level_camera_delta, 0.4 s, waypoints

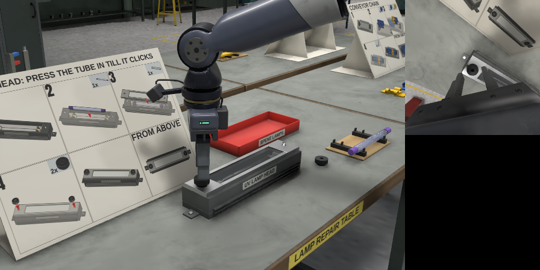R -1 374 779, 0 100 0, -7 0 100, 44. Base. Camera 1316, 0 37 93, 100 0 0

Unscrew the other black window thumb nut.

R500510500500500500495 B500500500
